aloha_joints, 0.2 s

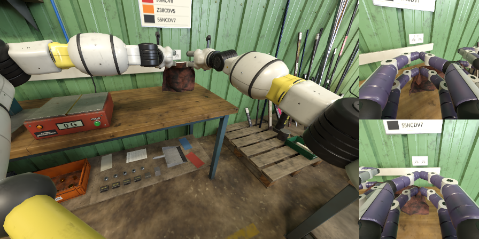R joints 104 -12 -86 34 -94 15 -81, 1086 344 1155, 70 71 -7, 71 -70 -1, 0, tips 29 -8 235, 29 11 236, -29 11 236, -29 -14 236. L joints 131 49 -117 102 -148 63 -3, 989 496 1158, 95 28 -14, 28 -96 0, 0, tips 29 9 235, 29 -9 235, -29 -10 235, -29 15 235. Torso joints 374. Camera 170 37 1259, 78 34 -53, 40 -91 0
[2.281, 0.860, -2.044, 1.780, -2.576, 1.099, -0.046, 0.00, 0.029, 0.009, 0.235, 0.029, -0.009, 0.235, -0.029, -0.010, 0.235, -0.029, 0.015, 0.235, 1.813, -0.213, -1.500, 0.602, -1.640, 0.254, -1.406, 0.00, 0.029, -0.008, 0.235, 0.029, 0.011, 0.236, -0.029, 0.011, 0.236, -0.029, -0.014, 0.236, 0.374]

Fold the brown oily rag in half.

[2.258, 0.862, -2.049, 1.767, -2.633, 1.087, -0.017, 0.00, 0.029, -0.017, 0.221, 0.029, 0.030, 0.214, -0.029, 0.028, 0.214, -0.029, -0.024, 0.214, 1.810, -0.260, -1.539, 0.530, -1.708, 0.203, -1.316, 0.00, 0.029, 0.018, 0.221, 0.029, -0.028, 0.214, -0.029, -0.029, 0.214, -0.029, 0.027, 0.214, 0.376]
